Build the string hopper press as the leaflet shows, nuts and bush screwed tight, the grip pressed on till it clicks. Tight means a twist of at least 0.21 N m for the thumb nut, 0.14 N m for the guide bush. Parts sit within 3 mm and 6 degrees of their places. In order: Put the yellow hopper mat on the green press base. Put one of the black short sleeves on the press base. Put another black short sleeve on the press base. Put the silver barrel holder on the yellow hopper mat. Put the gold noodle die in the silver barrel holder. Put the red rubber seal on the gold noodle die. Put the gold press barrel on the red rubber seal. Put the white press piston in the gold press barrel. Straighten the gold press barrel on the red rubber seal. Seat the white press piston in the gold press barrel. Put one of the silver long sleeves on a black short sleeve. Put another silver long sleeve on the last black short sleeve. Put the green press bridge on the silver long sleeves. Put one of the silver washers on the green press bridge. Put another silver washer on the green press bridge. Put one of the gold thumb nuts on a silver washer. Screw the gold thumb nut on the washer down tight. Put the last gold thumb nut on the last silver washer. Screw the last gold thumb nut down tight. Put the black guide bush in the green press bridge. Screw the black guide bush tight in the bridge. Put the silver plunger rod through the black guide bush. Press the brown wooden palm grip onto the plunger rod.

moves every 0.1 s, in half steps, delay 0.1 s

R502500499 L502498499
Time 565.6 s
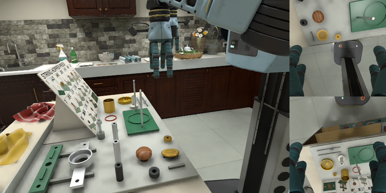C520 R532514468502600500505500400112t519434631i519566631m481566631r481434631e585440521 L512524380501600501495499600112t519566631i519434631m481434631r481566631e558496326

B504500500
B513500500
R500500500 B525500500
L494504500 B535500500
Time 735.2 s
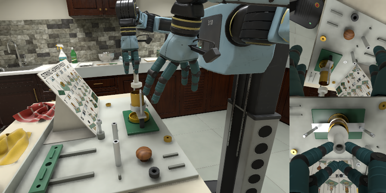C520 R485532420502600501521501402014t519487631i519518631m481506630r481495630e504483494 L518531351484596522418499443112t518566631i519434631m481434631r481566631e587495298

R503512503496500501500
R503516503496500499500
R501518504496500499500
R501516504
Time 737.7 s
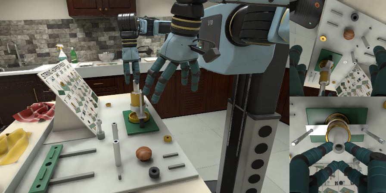C520 R485543420502600498521498402014t519487631i519517631m481506630r481495630e504489496 L518531351484596522418499443112t518566631i519434631m481434631r481566631e587495298

R502512501
R502512501
R502510501
R501510502
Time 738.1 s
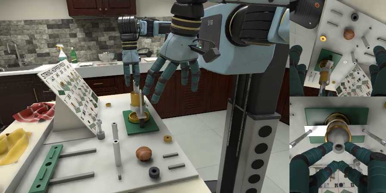C520 R485545420502600498521498402014t519487631i519517631m481506630r481495630e503490496 L518531351484596522418499443112t518566631i519434631m481434631r481566631e587495298

R501510504
R501510504
R503510503
R502510501
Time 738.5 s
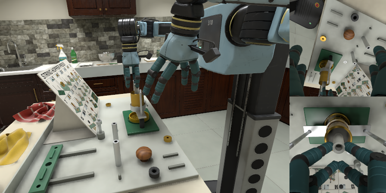C520 R485547420502600498521498402014t519487631i519517631m481506630r481495630e503490496 L518531351484596522418499443112t518566631i519434631m481434631r481566631e587495298

R502512501
R501512502
R501510502e499498498
R501510502
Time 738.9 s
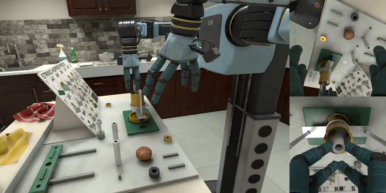C520 R485549420502600498521498402014t519487631i519517631m481506630r481495630e503491496 L518531351484596522418499443112t518566631i519434631m481434631r481566631e587495298

R502508501
R502510501
R502510501
R502510501
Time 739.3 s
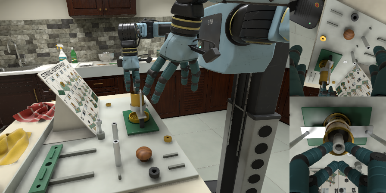C520 R485551420502600498521498402014t519487631i519517631m481506630r481495630e503491496 L518531351484596522418499443112t518566631i519434631m481434631r481566631e587494298

R503510503
R503510503
R503510503
R503510503
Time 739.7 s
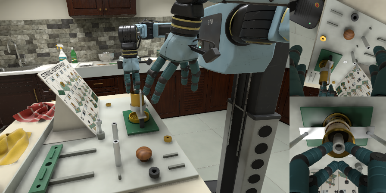C520 R485553420502600498521498402014t519487631i519517631m481506630r481495630e503492496 L518531351484596522418499443112t518566631i519434631m481434631r481566631e587494298

hold
hold
R502498501
hold
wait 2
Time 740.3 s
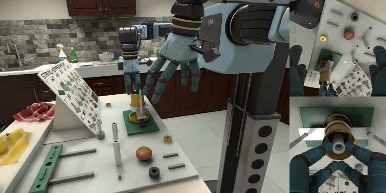C520 R485554420502600498521498402014t519487631i519517631m481506630r481495630e503493496 L518531351484596522418499443112t518566631i519434631m481434631r481566631e587494298

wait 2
R501500504t500508497i500487495m500489495r500511495
Rt500503499i500496498m500496498r500504498
Rt500499500i500501500m500501500r500499500
Rt500496500i500503500m500503500r500497500
Rt500494500i500504500m500505500r500495500
Rt500493500i500505500m500509500r500489500
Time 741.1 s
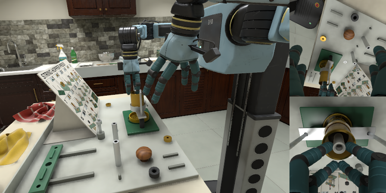C520 R485554420502600498521498402017t519486631i519519631m481508630r481493631e503493496 L518531351484596522418499443112t518566631i519434631m481434631r481566631e587494298

Rt500493500i500506500m500509500
Rt500493501i500508501m500507501
Rt499493501i500509501
R502498501t499492502i500510502
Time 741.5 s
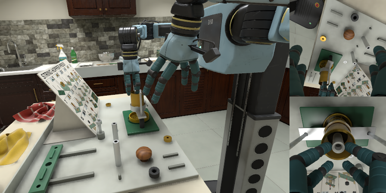C520 R485554420502600498521498402019t519484630i519519630m481517631r481483631e503493496 L518531351484596522418499443112t518566631i519434631m481434631r481566631e587494298

R502496501t499489502i500513501m500503500r500497500
R501492502t500488502i500515501
R501488502t500485502i500519501m500505500r500495500
R502480501t500484502i500522502
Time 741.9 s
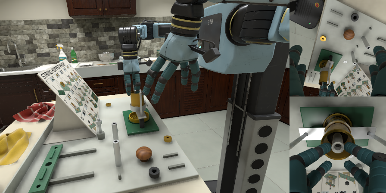C520 R485553420502600498521498402019t518482630i519518629m481520631r481481631e503493496 L518531351484596522418499443112t518566631i519434631m481434631r481566631e587494298

R503470503t500480501i500529502m500506500r500493500
R505460503502500499500t500477501i500534501m500506500r500494500
R502450501506500500500t500475501i500538501r500495500
R502440501t500467501i500547499m500508500r500492501
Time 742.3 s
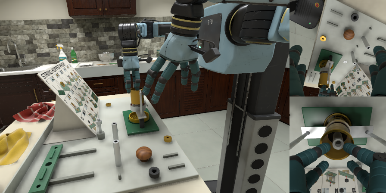C520 R485549420502600498521498402019t518481629i519516628m481525631r481475631e503491496 L518531351484596522418499443112t518566631i519434631m481434631r481566631e587494298

R502432501i500549499m500504500r500496501
R502436501t500457498i500561494m500510500r500490500
R502446501t500453497i500566491
R502466501t500452497i500569489
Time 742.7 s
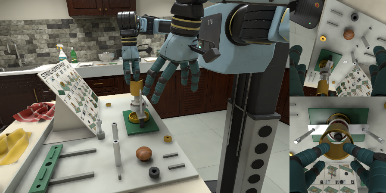C520 R485539420502600501521501402020t518480629i519516627m481532631r481468632e504486495 L518531351484596522418499443112t518566631i519434631m481434631r481566631e587494298

Rt501451497i500570489
R502492501t501449496
hold
hold
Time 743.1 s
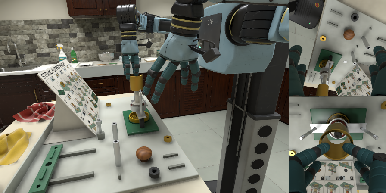C520 R485535420502600501521501402020t519479629i519515627m481538631r481462631e504484495 L518531351484596522418499443112t518566631i519434631m481434631r481566631e587494298

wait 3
Rt500449496
hold
Rt500449495
hold
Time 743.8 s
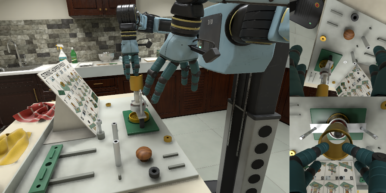C520 R485535420502600501521501402020t519479630i519514627m481538631r481462631e504484495 L518531351484596522418499443112t518566631i519434631m481434631r481566631e587494298

Rt500450495
hold
R502502501501500502500
R502506501499500502500
R504508499499500504500
R504510501
R504510501499500504500
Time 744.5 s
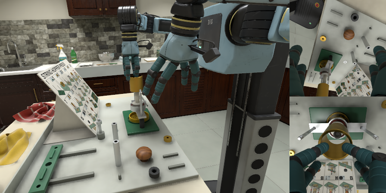C520 R485537419500600501521501402020t519479630i519514627m481538631r481462631e504485495 L518531351484596522418499443112t518566631i519434631m481434631r481566631e587494298

R502512501
R502512501
R502512501
R502512501
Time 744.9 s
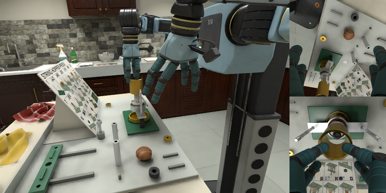C520 R485539419498600500521501402020t519479630i519514627m481538631r481462631e504486495 L518531351484596522418499443112t518566631i519434631m481434631r481566631e587494298

R502512501
R502512501
R503512503
R503510503
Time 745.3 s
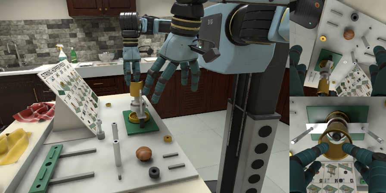C520 R485542419499600500521501402020t519479630i519514627m481538631r481462631e503487495 L518531351484596522418499443112t518566631i519434631m481434631r481566631e587494298

R503510503
R502512501
R502512501
R502512501
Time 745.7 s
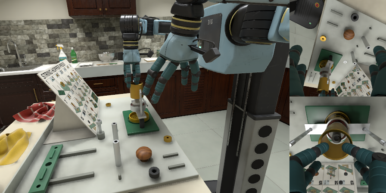C520 R485544419499600500521500402020t519479630i519514627m481538631r481462631e503488495 L518531351484596522418499443112t518566631i519434631m481434631r481566631e587494298

R501512504
R501512504
R501512504
R502510501
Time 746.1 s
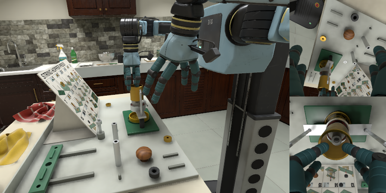C520 R485547419499600500521501402020t519479630i519514627m481538631r481462631e503489495 L518531351484596522418499443112t518566631i519434631m481434631r481566631e587494298

R502510501
R502508501
R503506503
hold
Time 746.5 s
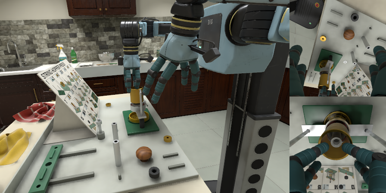C520 R485549419499600500521500402020t519479630i519514627m481538631r481462631e503490495 L518531351484596522418499443112t518566631i519434631m481434631r481566631e587494298

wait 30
R504498501
hold
R505500503
R505502503
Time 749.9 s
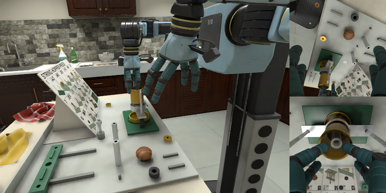C520 R485549419499600500521501402020t519479630i519514627m481538631r481462631e503490495 L518531351484596522418499443112t518566631i519434631m481434631r481566631e587494298

R503504503
R502504501
R502504501
R502506501
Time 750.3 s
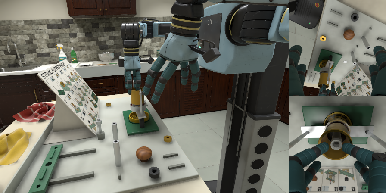C520 R485551419499600500521501402020t519479630i519514627m481538631r481462631e503491495 L518531351484596522418499443112t518566631i519434631m481434631r481566631e587494298

R503506503
R501506504
R501506504
R501506504
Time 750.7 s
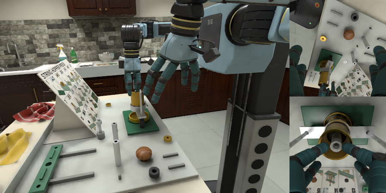C520 R485552419499600500521501402020t519479630i519514627m481538631r481462631e503492495 L518531351484596522418499443112t518566631i519434631m481434631r481566631e587494298

R503506503
R503506503
R503504503
R503502503
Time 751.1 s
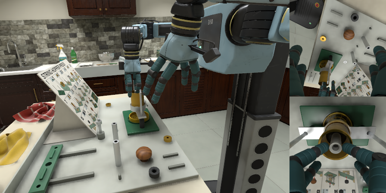C520 R485553419499600500521500402022t519477630i519515628m481538631r481462631e503492495 L518531351484596522418499443112t518566631i519434631m481434631r481566631e587494298

R503502503500500500500
R499502504t500501500i500497501
Rt500525505i500479505
Rt500528504i500472506
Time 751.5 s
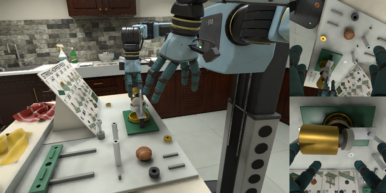C520 R485554420499600500521500402112t519438628i519567626m481538631r481462631e503492495 L518531352484596521418499443112t518566631i519434631m481434631r481566631e587494298

Rt500520502i500476503
hold
Rt500505500
Ri500496500
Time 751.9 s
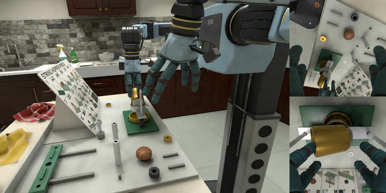C520 R486553419499600499521500402063t519461631i519541631m481538631r481462631e503492495 L518531351484596522418499443112t518566631i519434631m481434631r481566631e587494298

hold
R502498501502500499500t500502500
hold
hold
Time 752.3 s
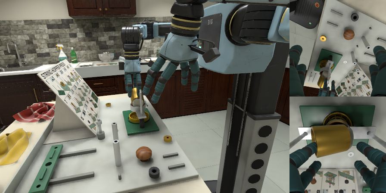C520 R486553419499600500521500402060t519463631i519538631m481538631r481462631e503492495 L518531351484596522418499443112t518566631i519434631m481434631r481566631e587494298

Rt500501500
hold
Ri500498500m500498500r500502500
Rt500504500i500494500m500495500r500506500
R502498499t500508499i500489499m500489499r500511499
R503496497t500510499i500485498m500485498r500515498
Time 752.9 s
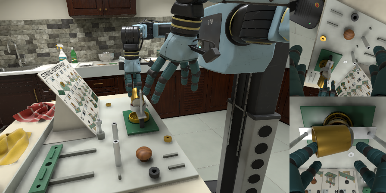C520 R486553419499600500521501402057t519464631i519536631m481537631r481463631e503492495 L518531351484596522418499443112t518566631i519434631m481434631r481566631e587494298

R503496497i500489498m500489498r500511498
R503496497t500499501i500503501m500503501r500497501
R503496497t500498501i500505502m500505501r500495501
R503496497
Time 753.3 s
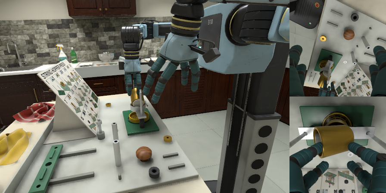C520 R486553419499600500521501402037t519471631i519525629m481525630r481475630e503492494 L518531351484596522418499443112t518566631i519434631m481434631r481566631e587494298

R503496497i500500501m500500501r500500501
R501496498t500504499i500494499m500494499r500506499
R501496498t500508498i500488497m500488497r500512498
R502496499t500512497i500483495m500483495r500517495
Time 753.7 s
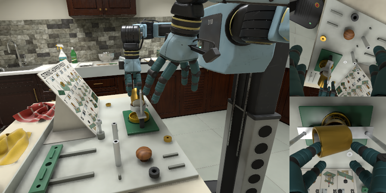C520 R486553418499600500521501402042t519470631i519528631m481528631r481472631e503492494 L518531351484596522418499443112t518566631i519434631m481434631r481566631e587494298

Rt500500501i500503501m500503501r500497501
hold
hold
Rt500498500
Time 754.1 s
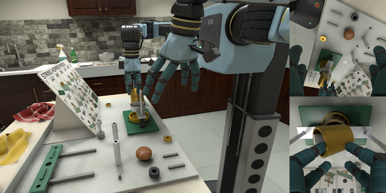C520 R486552417499600500521501402032t519474631i519522630m481522630r481478630e503492493 L518531351484596522418499443112t518566631i519434631m481434631r481566631e587494298

hold
hold
Rm500501500r500499500
R502498501t500502499i500497499m500497499r500503499
R504496499t500506499i500491498m500491498r500508498
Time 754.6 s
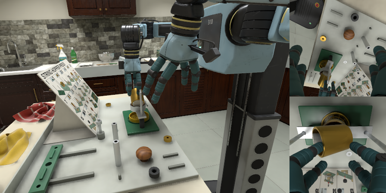C520 R486552417499600500521501402039t519472631i519527631m481527631r481473631e503492493 L518531351484596522418499443112t518566631i519434631m481434631r481566631e587494298

R503496497t500508498i500487497m500487497r500513497
R503496497t500510498i500485496m500485496r500515496
R503496497i500491498m500491498r500509498
R503496497t500508498i500490497m500490497r500510497
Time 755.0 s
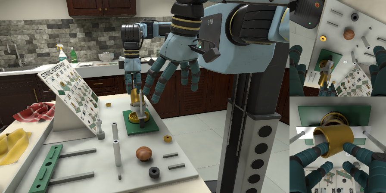C520 R486552417499600500521501402015t519482629i519513628m481513628r481487628e503491493 L518531351484596522418499443112t518566631i519434631m481434631r481566631e587494298

R503496497t500504500i500496500m500496500r500504500
R503496497t500497503i500509504m500509504r500491504
R503496497t500494503i500511504
Rt500494502r500491503
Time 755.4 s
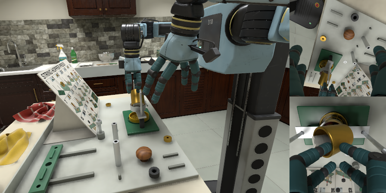C520 R486551416499600500521501402018t519481631i519515630m481516630r481484630e503491492 L518531351484596522418499443112t518566631i519434631m481434631r481566631e587494298

Rt500497501
Rt499500500
Rt500501500
hold
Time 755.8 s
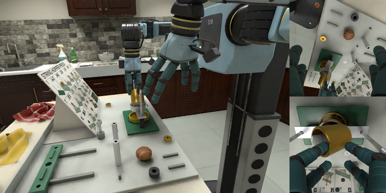C520 R486551416499600500521501402024t518479632i519519631m481520631r481481631e503491492 L518531351484596522418499443112t518566631i519434631m481434631r481566631e587494298

hold
R501498504
R501496504
R502494506
R502492506
R500490508
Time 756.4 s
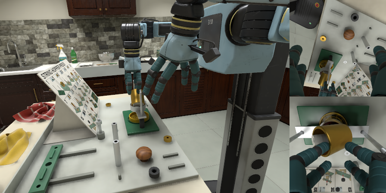C520 R486551416499600500521501402024t519479631i519519631m481520631r481481631e503491492 L518531351484596522418499443112t518566631i519434631m481434631r481566631e587494298

R500490508
hold
hold
hold
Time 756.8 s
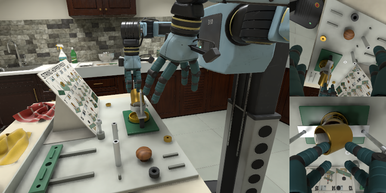C520 R486549417499600500521501402024t519480631i519519631m481520631r481481631e503490493 L518531351484596522418499443112t518566631i519434631m481434631r481566631e587494298

R502502501
R504504499
R505508495
R506508492
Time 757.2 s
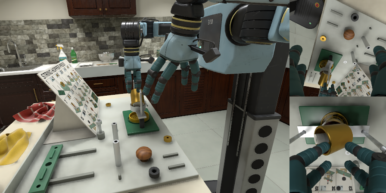C520 R486550416499600500521501402024t519480631i519519631m481520631r481481631e503491492 L518531351484596522418499443112t518566631i519434631m481434631r481566631e587494298

R506506490
R506502490
R504500491
R504500493t500501499
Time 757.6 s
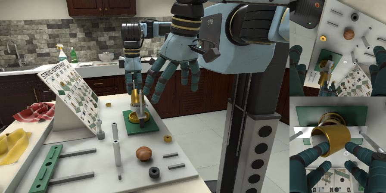C520 R487551415499600500521501402024t519479632i519519631m481520631r481481631e503491491 L518531351484596522418499443112t518566631i519434631m481434631r481566631e587494298

R504500493
R504500493
R505498495t500501500
R503498497
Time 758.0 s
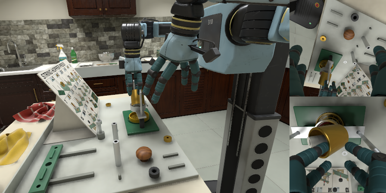C520 R487551413499600500521501402023t519480631i519519631m481520631r481481631e502491489 L518531351484596522418499443112t518566631i519434631m481434631r481566631e587494298

R504498499
Rt500501500
hold
hold
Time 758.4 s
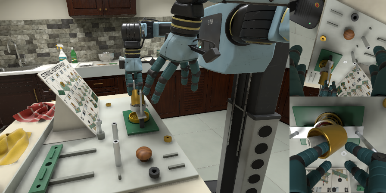C520 R487551412499600500521501402023t519480631i519519631m481520631r481481631e502491489 L518531351484596522418499443112t518566631i519434631m481434631r481566631e587494298

R501500504
R500500506
R498500509
R498498509
R500498508
